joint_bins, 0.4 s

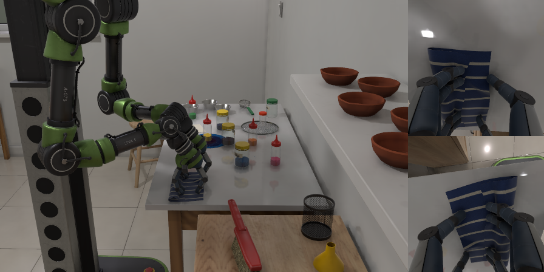R joints -36 -19 116 -24 -65 -141, 360 -66 17, 0 0 -100, -100 -2 0, 35, tips 0 -27 145, 12 26 146, -12 26 146. L joints -38 -16 115 -26 -68 -138, 366 52 18, 0 0 -100, 100 1 0, 40, tips 0 28 145, 12 -29 147, -12 -29 147. Torso joints 618. Base. Camera 507 -1347 728, -7 93 -37, 100 7 -1

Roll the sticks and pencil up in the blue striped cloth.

128 128 128 128 128 128 87 128 127 128 128 129 128 128 129 128 128 128 128 128 128 128 77 128 128 128 128 129 128 128 130 128 128 128 128 128
